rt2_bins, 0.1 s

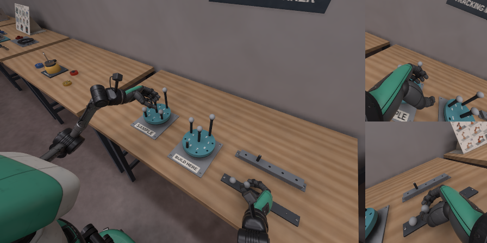R 613 -371 50, 52 62 -59, 77 -64 1, 17, tips 15 31 124, 23 62 125, 7 65 125, -10 40 60, -21 40 54. L 657 93 199, 42 -70 -58, -85 -52 1, 52, tips 15 -14 125, 21 -80 126, 4 -81 125, -12 -81 122, -27 -83 109. Base. Camera 273 -346 652, 56 43 -71, 59 -81 -3

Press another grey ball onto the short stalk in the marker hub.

0 128 141 134 128 128 128 249 128 128 128 128 128 128 128 128 128 128 128 127 128 128 127 128 128 128 128 128 128 118 128 128 128 128 128 128 128 128 128 128 128 128 128 128 128 128 128 128
